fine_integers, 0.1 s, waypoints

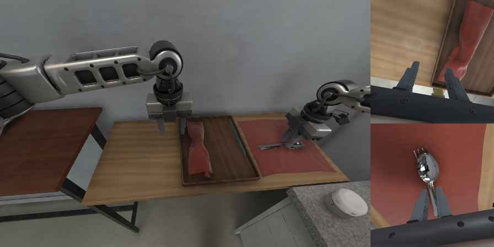R 400 -410 39, 0 10 -99, -100 1 0, 15. L 410 7 130, 0 0 -100, -1 -100 0, 50. Base. Head -5 45. Camera 121 -7 445, 70 -6 -71, -9 -100 0
39987,-41022,3907,-21558,21752,1096,1543,40959,730,13036,31415,-173,35,5021,0,0,0,-876,7847

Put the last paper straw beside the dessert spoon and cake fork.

40028,-40624,6106,-21434,21915,1123,1943,40997,725,12998,31505,-182,43,5021,-10,7,-1,-872,7879
